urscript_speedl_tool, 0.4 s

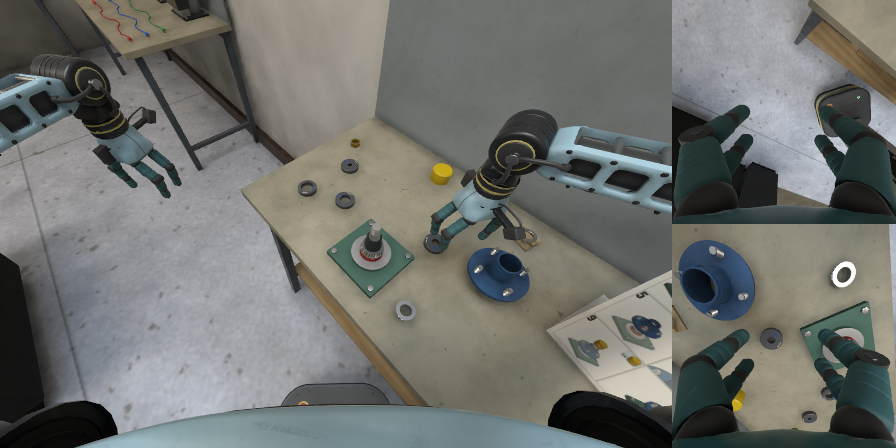R 249 456 298, -1 100 0, -96 -1 -28, 71, tips 19 -44 131, 19 44 131, -19 43 131, -19 -43 131. L -402 433 416, 1 100 0, 94 -1 -33, 71, tips 19 44 131, 19 -43 131, -19 -44 131, -19 44 131. Base. Camera 621, 0 82 57, 100 0 0

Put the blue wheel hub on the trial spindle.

speedl(in_tool([0.097, -0.185, 0.048, 0.00, 0.00, 0.00]), a=5) # right
rq_move(92) # right
set_thumb([0.000, 0.000, 0.000]) # right
set_index([0.000, 0.000, 0.000]) # right
set_middle([0.000, 0.000, 0.000]) # right
set_ring([0.000, 0.000, 0.000]) # right
speedl(in_tool([0.000, 0.001, 0.000, 0.00, 0.00, 0.00]), a=5) # left
rq_move(91) # left
set_thumb([0.000, 0.000, 0.000]) # left
set_index([0.000, 0.000, 0.000]) # left
set_middle([0.000, 0.000, 0.000]) # left
set_ring([0.000, 0.000, 0.000]) # left
set_base([0.000, 0.000, 0.000])
